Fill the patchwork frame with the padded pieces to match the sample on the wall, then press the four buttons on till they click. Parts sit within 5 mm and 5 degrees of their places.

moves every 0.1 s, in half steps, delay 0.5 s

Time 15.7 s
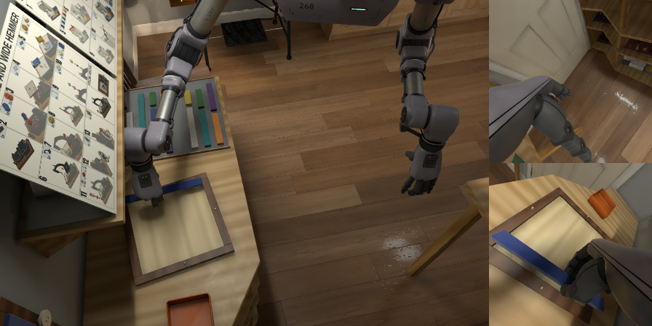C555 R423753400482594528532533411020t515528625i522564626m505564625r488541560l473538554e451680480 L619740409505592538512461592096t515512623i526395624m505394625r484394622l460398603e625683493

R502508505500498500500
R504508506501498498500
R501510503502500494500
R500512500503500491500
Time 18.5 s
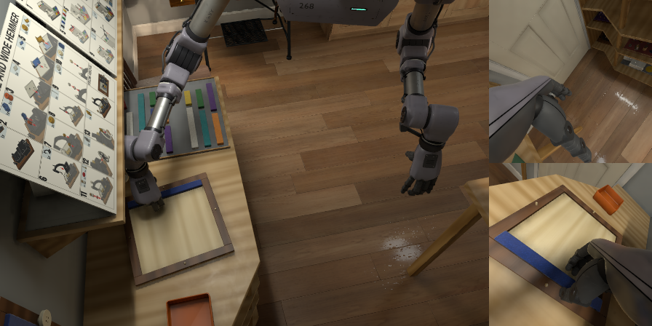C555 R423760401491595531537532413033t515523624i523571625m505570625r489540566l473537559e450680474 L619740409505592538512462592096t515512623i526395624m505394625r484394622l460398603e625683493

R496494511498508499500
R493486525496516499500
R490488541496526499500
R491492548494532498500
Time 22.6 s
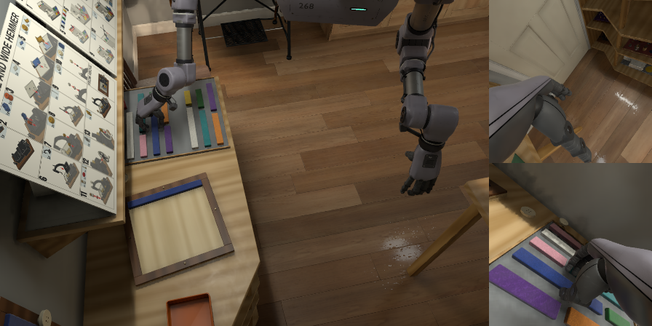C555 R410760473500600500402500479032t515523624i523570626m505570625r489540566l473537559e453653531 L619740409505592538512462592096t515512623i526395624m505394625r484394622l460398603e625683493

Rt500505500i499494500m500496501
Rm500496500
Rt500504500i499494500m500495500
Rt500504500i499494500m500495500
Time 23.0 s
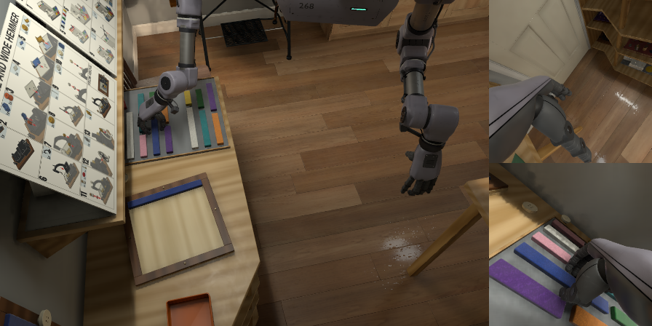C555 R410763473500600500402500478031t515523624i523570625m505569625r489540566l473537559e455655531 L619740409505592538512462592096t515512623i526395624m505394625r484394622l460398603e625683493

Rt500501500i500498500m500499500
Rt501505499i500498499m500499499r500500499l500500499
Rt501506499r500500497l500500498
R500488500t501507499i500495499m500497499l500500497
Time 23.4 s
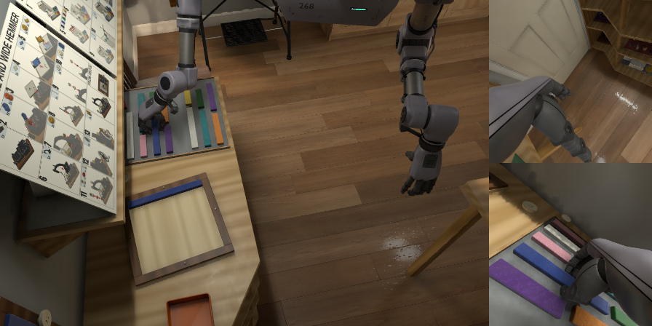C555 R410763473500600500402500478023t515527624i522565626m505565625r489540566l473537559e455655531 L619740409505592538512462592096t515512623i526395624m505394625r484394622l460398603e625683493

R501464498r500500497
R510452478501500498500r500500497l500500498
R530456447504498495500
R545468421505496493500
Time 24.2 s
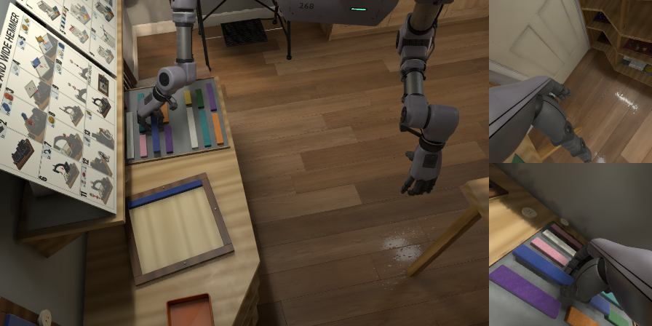C555 R411756472501600500402501479021t515528625i522563626m505563625r489540562l473537556e450650532 L619740409505592538512461591096t515512623i526395624m505394625r484394622l460398603e625683493

R552500408505496491500
R551500410505496491500
R551500410505494491500
R551500410505494491500
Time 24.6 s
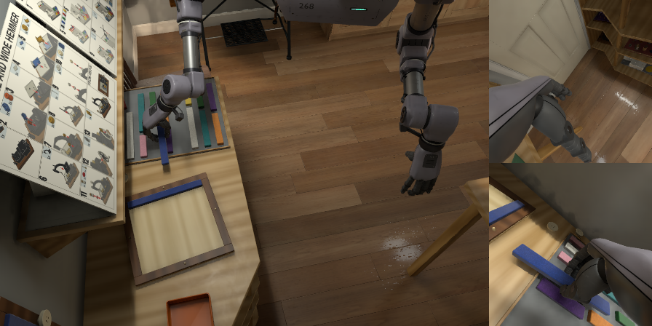C555 R422752454507600504403507476021t515527625i522563626m505563625r489541560l473538555e455660527 L619740409505592538512462592096t515512623i526395624m505394625r484394622l460398603e625683493

R551500410505496493500
R551500412505496493500
R551500410505496491500
R551500412505496491500
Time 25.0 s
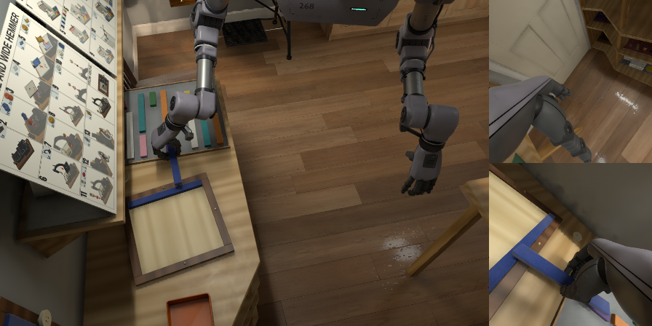C555 R433752434513599508405515474021t515527625i522563626m505563625r488541560l473538555e468677514 L619740409505592538512462592096t515512623i526395624m505394625r484394622l460398603e625683493

R551500412505496491500
R547500415505496493500
R542502424503496492500
R534502442502496494500
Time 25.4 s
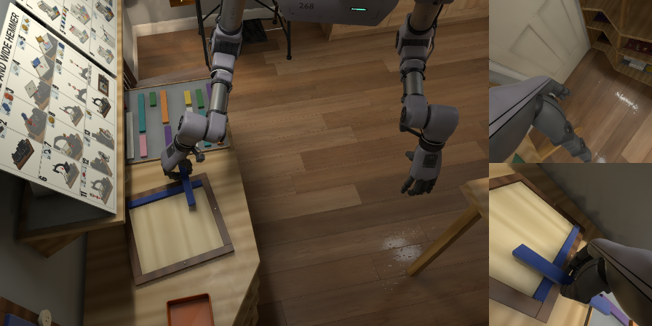C555 R445752414519597512407522471021t515527625i522563626m505563625r488541560l473538555e482689494 L619740409505592538512462592096t515512623i526395624m505394625r484394622l460398603e625683493

R526504456501498496500
R516504472
R507504486501500498500
R502502494
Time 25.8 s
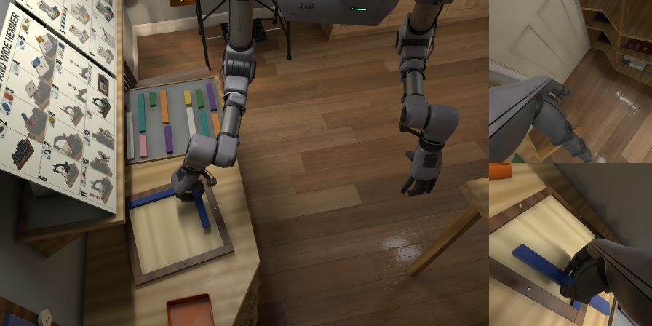C555 R457752395525595517409529469021t515527625i522563626m505563625r488541560l473538555e492693473 L619740409505592538512462592096t515512623i526395624m505394625r484394622l460398603e625683493

hold
hold
R498504499499502497500
R496510499497502497500
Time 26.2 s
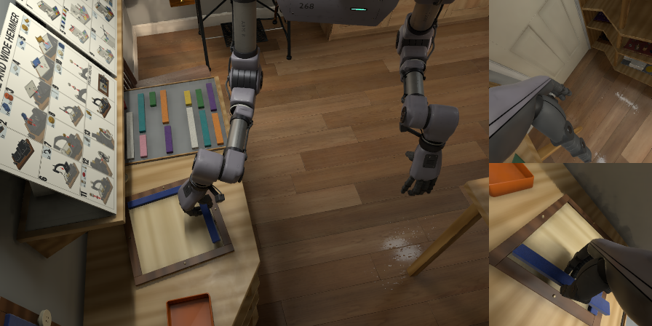C555 R463753385527594519411532468021t515527625i522563626m505563625r488541560l473538555e497693462 L619740409505592538512462592096t515512623i526395624m505394625r484394622l460398603e625683493

R496516499497502497500
R500520500
R503518499500498500500
R505512498
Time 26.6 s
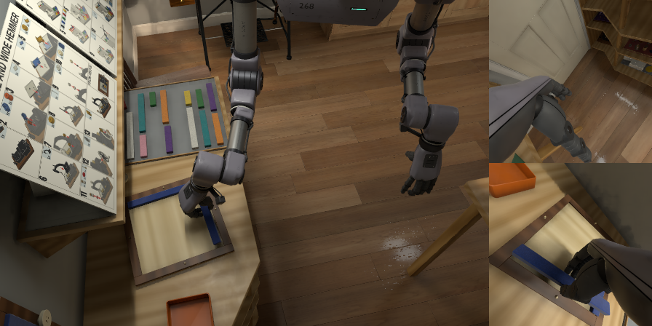C555 R463753384528594519411533468021t515527625i522563626m505563625r488541560l473538555e497693461 L619740409505592538512462592096t515512623i526395624m505394625r484394622l460398603e625683493

R506508496498498499500
R505506493496500499500
R503508497492500497500
R501510498491500497500
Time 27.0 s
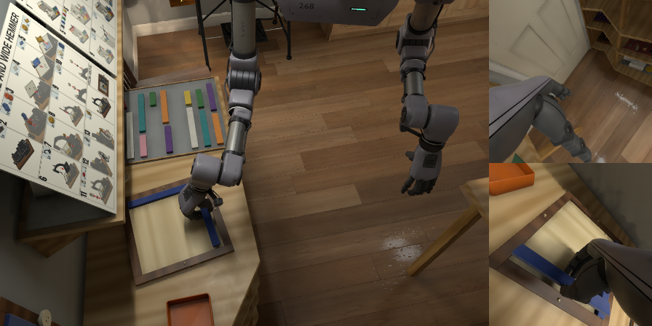C555 R463757384530594517412534468021t515527625i522563626m505563625r488541560l473538555e495693461 L619740409505592538512462592096t515512623i526395624m505394625r484394622l460398603e625683493

R499510502491500497500
R499508502491500497500t500505499i500497499m500499500
Rt500502500i500499500
R502502501t500499500i500501500m500501500
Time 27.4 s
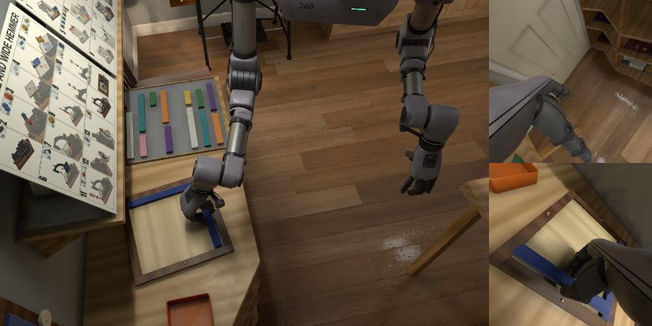C555 R464759383531594516412534467021t514527625i522563626m505563625r488541560l473538555e496693461 L619740409505592538512461592096t515512623i526395624m505394625r484394622l460398603e625683493

hold
Rt500499500i500501500m500501500
Ri500501500m500502500
Rt500497500i500503500m500503500
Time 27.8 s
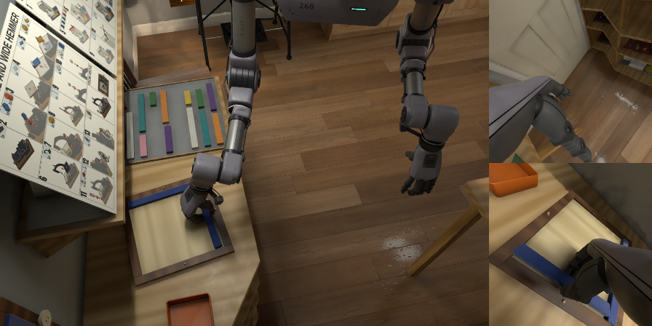C555 R464761384533594510413534464021t514527625i522563626m505563625r488541560l473538555e495693464 L619740409505592538512461592096t515512623i526395624m505394625r484394622l460398603e625683493

Rt500495500i501509500m500506500r500500502l500500501
Rt501497499i501509499r500499504l500499503
Rt501500499i501509499m500503500r500499504l500499504
Rr500500503
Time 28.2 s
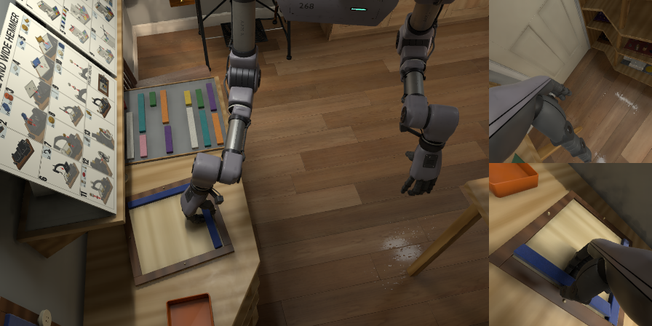C555 R464761384533594510413534464024t514525625i522564626m505564625r488541560l473538555e495693465 L619740409505592538512462592096t515512623i526395624m505394625r484394622l460398603e625683493

Rr500500502l500500502
hold
R513498505r500500501
R524494509i500503501
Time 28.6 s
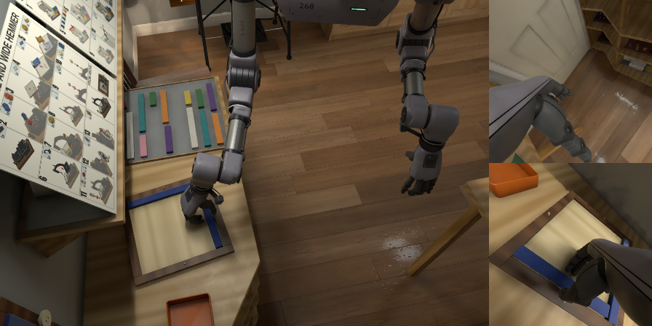C555 R464761384533594510413534464033t515522625i523570625m505570625r489540563l473538557e495693465 L619740409505592538512462592096t515512623i526395624m505394625r484394622l460398603e625683493

R523496508i500500501
Ri500497500
R494502498i500496500
R483500494m500497499
R481486493m500497499
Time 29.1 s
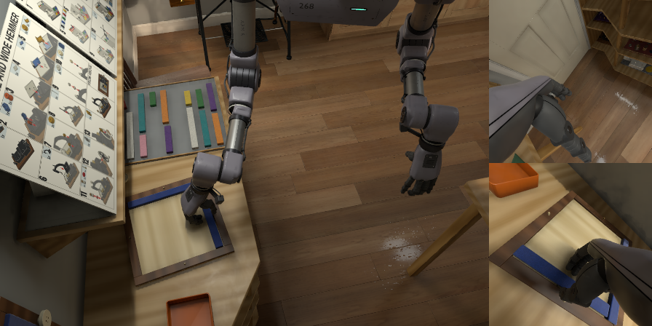C555 R465761384533594510413534464034t515523624i523574625m505570625r489540565l473537559e496693465 L619740409505592538512462592096t515512623i526395624m505394625r484394622l460398603e625683493

R487476495i500499500m500499500
R494484498
R500496500m500501500
hold
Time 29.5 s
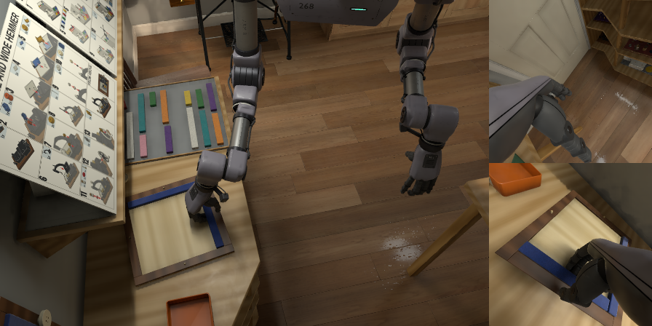C555 R467760385533594510413534464034t515523624i523573625m505572626r489540566l473537559e498693466 L619740409505592538512462592096t515512623i526395624m505394625r484394622l460398603e625683493

hold
R487484512499502502500
R472472530499502504500
R450478556498502506500
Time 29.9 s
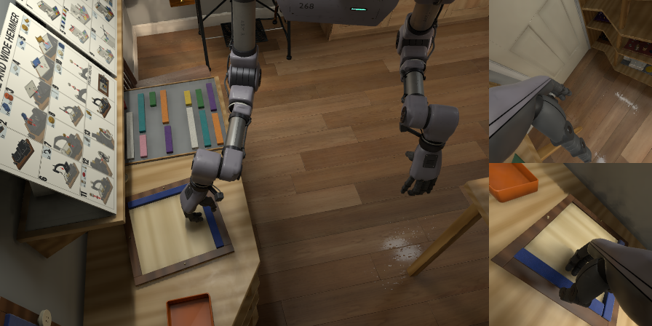C555 R464757384533594510413534465032t515523624i523571625m505570625r489540566l473537559e495693466 L619740409505592538512462592096t515512623i526395624m505394625r484394622l460398603e625683493

R435488574497504508500
R428494582499504508500
R429498579499504510500
R429500581497504509500
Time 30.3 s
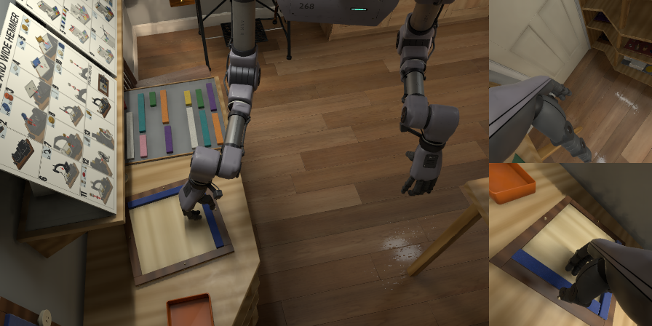C555 R462755386532594509412533465032t515523624i523571625m505570625r489540566l473537559e495693467 L619740409505592538512462592096t515512623i526395624m505394625r484394622l460398603e625683493

R428500582497504509500
R429500581499506510500
R431500579499506508500
R429500581499504508500
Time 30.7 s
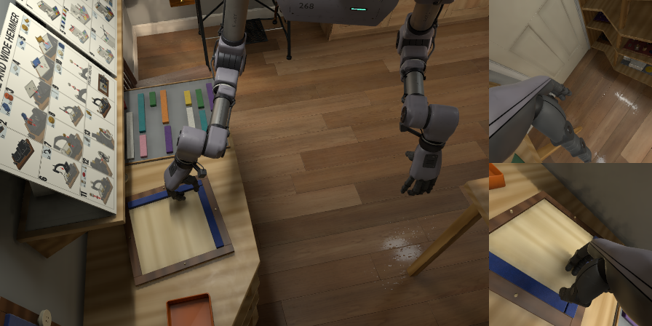C555 R448752401527596507410527467032t515523624i523571625m505571625r489540566l473537559e484692483 L619740409505592538512461592096t515512623i526395624m505394625r484394622l460398603e625683493

R428500582499504510500
R429500581497504509500
R431500579497504509500
R429500581499504510500
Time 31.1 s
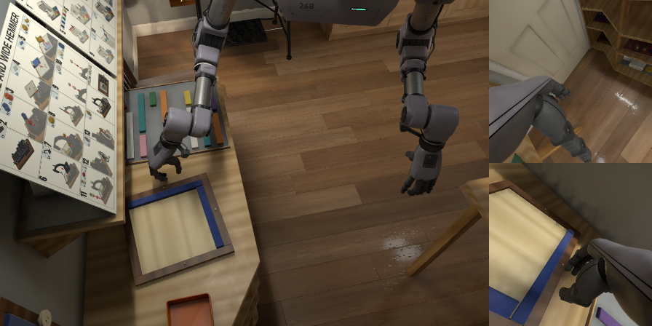C555 R432752419520598504407520470032t515523624i523570625m505571625r489540566l473537559e468684501 L619740409505592538512461592096t515512623i526395624m505394625r484394622l460398603e625683493

R428500582499504510500
R429500581499504510500
R431500579499506510500
R438504571499506508500
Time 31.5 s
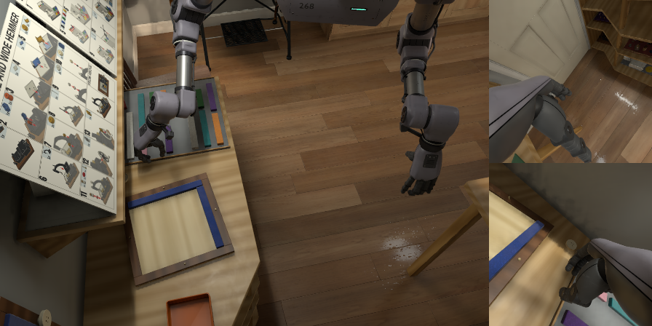C555 R416752437513599502405513472032t515523624i523570625m505571625r489540566l473537559e452668515 L619740409505592538512461592096t515512623i526395624m505394625r484394622l460398603e625683493

R444506563499504508500
R461510543
R474512531501502504500
R486510516
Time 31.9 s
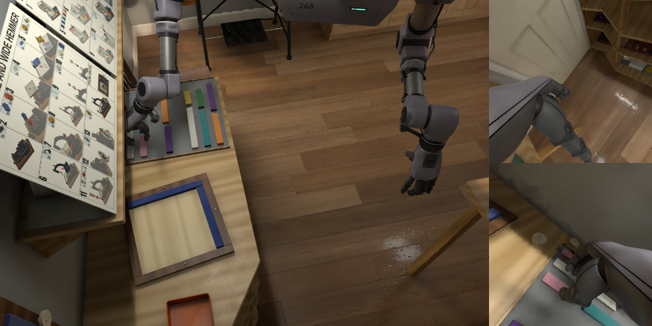C555 R400752455506600501403506475032t515523624i523570625m505571625r489540566l473537559e440652521 L619740409505592538512461592096t515512623i526395624m505394625r484394622l460398603e625683493

R494508506
hold
hold
hold
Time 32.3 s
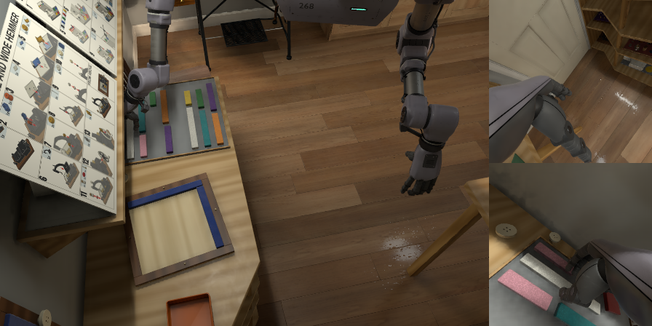C555 R389754467501600500403501478032t515523624i523570625m505571625r489540566l473537559e437645522 L619740409505592538512461592096t515512623i526395624m505394625r484394622l460398603e625683493

R499520502
R499540504
R502538501
R500522500
R497510501
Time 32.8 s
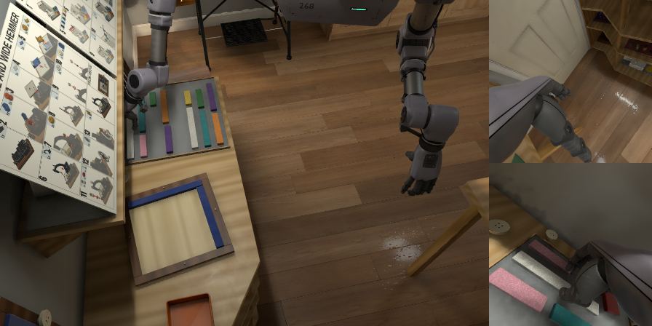C555 R387755468500600500402500478032t515523624i523570625m505571625r489540566l473537559e438647522 L619740409505592538512462592096t515512623i526395624m505394625r484394622l460398603e625683493

hold
Rm500503502
Rt500501500i500499500m500501502
Rt500504500i500495500m500498501
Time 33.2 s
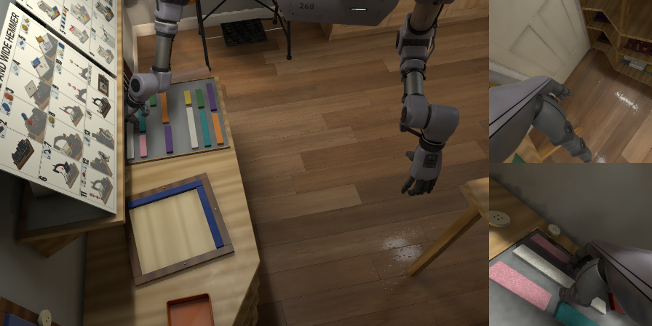C555 R387762469500600500402500478032t515523624i523570625m505571625r489540566l473537559e443655521 L619740409505592538512462592096t515512623i526395624m505394625r484394622l460398603e625683493

Rm500497501
Rt500504500i500495500m500496500
Rt500504500i500495500m500496500
Rt500499500i500495500m500498500
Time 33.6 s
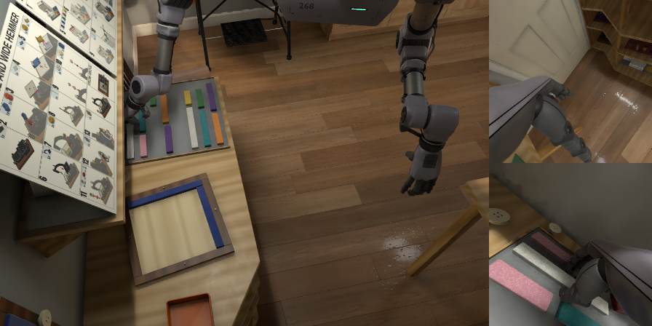C555 R387763469500600500402500478031t515523624i523570625m505568624r489540566l473537559e444656520 L619740409505592538512462592096t515512623i526395624m505394625r484394622l460398603e625683493

R502498501i500497500m500501500
R503476499t500505499i500499499m500499499r500500499l500500499
R503454491t501508498m500498499r500500497l500500498
R516452461500496500500t501508499l500500497
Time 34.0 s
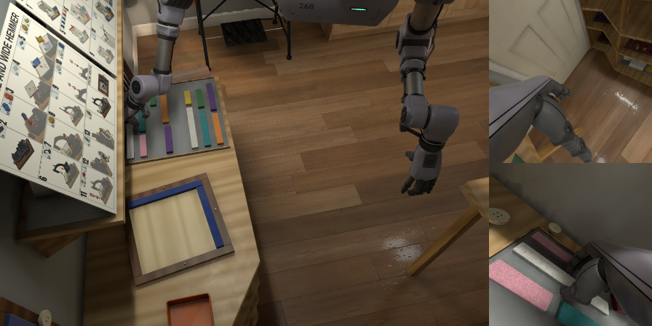C555 R387763469500600500402500478023t515527624i522565625m505564625r489540566l473537559e444656520 L619740409505592538512462592096t515512623i526395624m505394625r484394622l460398603e625683493

R536460430499494502500t500505499i500498500r500500497
R546478412499490502500r500500497l500500498
R545494410501488503500r500501498l500501498
R546500406501484503500i500497499r500501498
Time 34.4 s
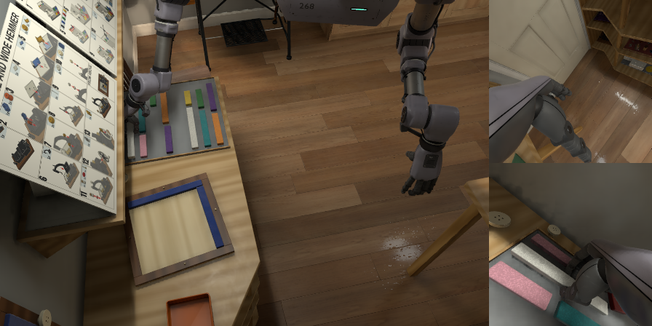C555 R387759468500600500402500478022t515526624i522563625m505563625r489540565l473537559e443654521 L619740409505592538512461592096t515512623i526395624m505394625r484394622l460398603e625683493

R547500404499480502500
R546500406499476504500
R546500408498474506500
R546500408498472506500
